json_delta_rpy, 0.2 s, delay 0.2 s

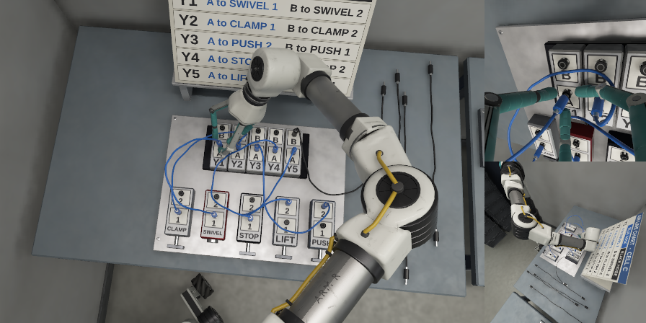R 417 -519 75, 7 44 -90, -97 -17 -16, 26, tips 0 -18 200, 19 11 200, -16 9 199. Base. Camera 148 -366 1083, 19 -15 -97, -64 -77 -1

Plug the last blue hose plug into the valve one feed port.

{"arm": {"position": {"x": 0.1, "y": 2.3, "z": 2.5}, "rotation": {"roll": -5.5, "pitch": 0.5, "yaw": 1.9}, "index": {"index_x": -2.0, "index_y": -1.4, "index_z": -0.3}}}
